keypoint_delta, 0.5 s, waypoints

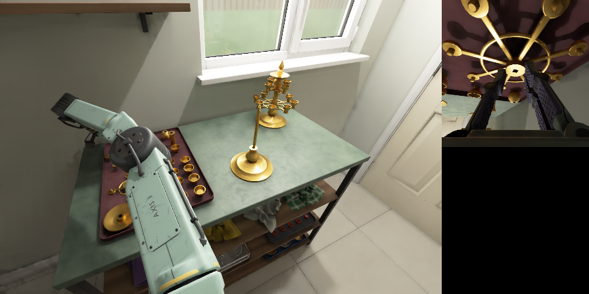R -376 466 603, 33 87 37, -74 0 67, 31. Base. Camera 520, 0 62 79, 100 0 0

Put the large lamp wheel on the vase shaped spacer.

R506432497494498510507498497 B500500500
